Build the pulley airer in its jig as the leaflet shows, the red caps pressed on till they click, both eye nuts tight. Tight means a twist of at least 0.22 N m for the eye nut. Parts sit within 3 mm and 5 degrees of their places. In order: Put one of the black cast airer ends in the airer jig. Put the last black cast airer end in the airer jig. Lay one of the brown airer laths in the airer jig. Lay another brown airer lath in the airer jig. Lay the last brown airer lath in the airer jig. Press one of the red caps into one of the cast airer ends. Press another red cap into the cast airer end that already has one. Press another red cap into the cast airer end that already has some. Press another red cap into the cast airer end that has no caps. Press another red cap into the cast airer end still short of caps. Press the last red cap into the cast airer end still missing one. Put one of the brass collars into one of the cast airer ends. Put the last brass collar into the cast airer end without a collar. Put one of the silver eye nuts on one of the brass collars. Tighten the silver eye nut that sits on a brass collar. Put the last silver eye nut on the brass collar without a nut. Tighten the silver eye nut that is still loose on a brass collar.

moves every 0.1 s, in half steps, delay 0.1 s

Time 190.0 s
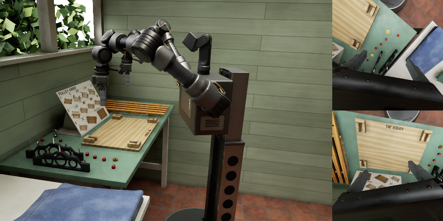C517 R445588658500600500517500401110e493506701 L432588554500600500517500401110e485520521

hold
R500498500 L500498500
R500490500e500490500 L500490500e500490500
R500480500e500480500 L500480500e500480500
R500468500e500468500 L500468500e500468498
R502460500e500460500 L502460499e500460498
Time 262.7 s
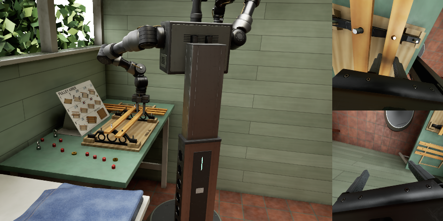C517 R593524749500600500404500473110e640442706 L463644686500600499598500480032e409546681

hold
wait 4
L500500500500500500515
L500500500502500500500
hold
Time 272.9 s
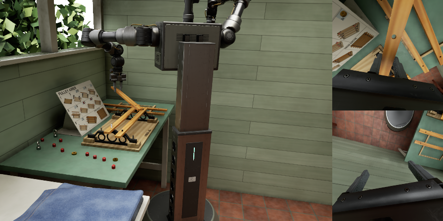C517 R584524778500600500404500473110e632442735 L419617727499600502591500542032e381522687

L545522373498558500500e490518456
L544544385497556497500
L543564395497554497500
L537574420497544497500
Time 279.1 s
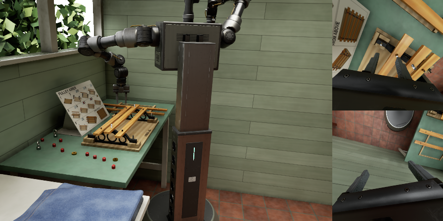C517 R584524778500600500404500473110e632442735 L427632709500600503599500517047e380534679

L447510627498422500497
L443520626498422500500
L440532622498424500500
L438544615498422500500
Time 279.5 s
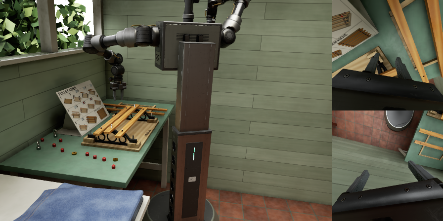C517 R584524778500600500404500473110e632442735 L417634733500600500577500563046e384532690

L432560605500422500500
L429568590502426500500
L432568568501434502500
L445560549501448502500
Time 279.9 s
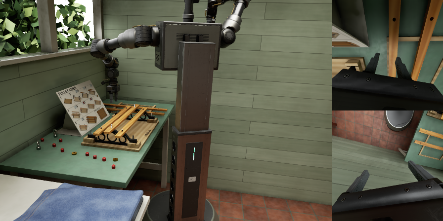C517 R584524778500600500404500473110e632442735 L404645752501600500537500593046e392540702

L467542525501470502500
L486526509501488502500
L496514499
L499508498
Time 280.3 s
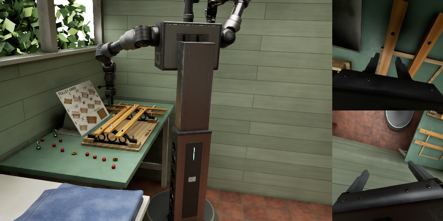C517 R584524778500600500404500473110e632442735 L398652757500600500519500598046e399546708

L499504498
L500504498
hold
hold
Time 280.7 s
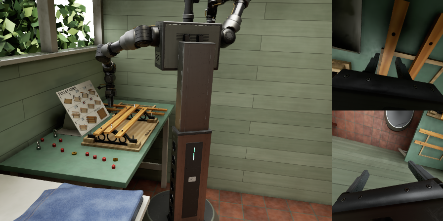C517 R584524778500600500404500473110e632442735 L398653757500600500519500598046e399547708

hold
L498516500
L496532499
L498542500
L498538501
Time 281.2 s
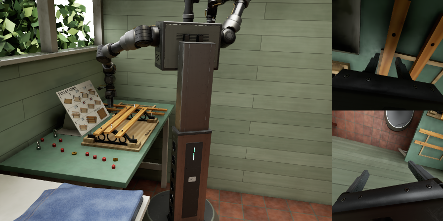C517 R584524778500600500404500473110e632442735 L398656757500600500519500598046e401549708

L500526502
hold
hold
L500498500502500500460
